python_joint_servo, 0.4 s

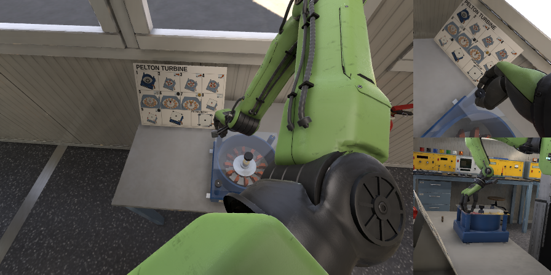R joints -63 128 132 -58 148, 390 -329 175, 3 1 -100, 93 -38 3, 23, tips 15 27 124, 24 65 125, 6 64 125, -10 43 56. Torso joints 749. Base. Head -37 57. Camera 105 -42 750, 43 -33 -84, -61 -80 0
arm.servo_j([-1.108, 2.239, 2.303, -1.016, 2.577])
arm.gripper.move(0.023)
arm.move_thumb(0.015, 0.027, 0.124)
arm.move_index(0.024, 0.065, 0.125)
arm.move_middle(0.006, 0.064, 0.125)
arm.move_ring(-0.010, 0.043, 0.056)
torso.move(0.749)
base.move(0.000, 0.000, 0.000)
head.move(-0.651, 1.001)

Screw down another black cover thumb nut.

arm.servo_j([-1.108, 2.241, 2.303, -1.016, 2.578])
arm.gripper.move(0.040)
arm.move_thumb(0.015, 0.019, 0.124)
arm.move_index(0.024, 0.074, 0.125)
arm.move_middle(0.006, 0.074, 0.125)
arm.move_ring(-0.010, 0.041, 0.062)
